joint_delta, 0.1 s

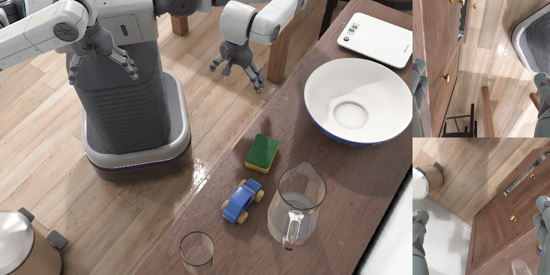R joints 136 12 -70 83 -70 115 169, 491 35 938, 0 0 -100, 0 100 0, 126, tips 0 -75 146, 12 74 147, -12 74 147. L joints 28 88 21 123 -76 116 -91, 424 378 777, -10 2 -100, -60 -80 4, 126, tips 0 75 145, 12 -74 147, -12 -74 147. Torso joints 55. Camera 1223 200 1734, -54 5 -84, 16 99 -4

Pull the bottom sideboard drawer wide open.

R494502497502498496498500 L320438664548463496495500 T503
